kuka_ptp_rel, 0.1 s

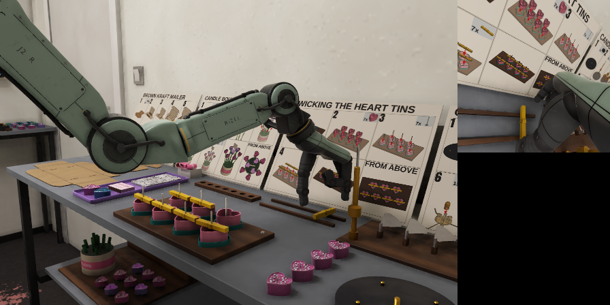R joints 21 33 75 -6 -70 8, 753 -257 57, 2 -3 -100, 88 -48 3, 58, tips 19 3 149, 19 109 150, 8 53 89, -13 49 79. Torso joints 669. Base. Camera -26 -736 329, 68 71 -19, 72 -70 0

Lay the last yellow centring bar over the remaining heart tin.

PTP_REL {A1 0.83, A2 0.37, A3 -0.61, A4 3.09, A5 0.04, A6 -4.72}
GRIP(58.2)
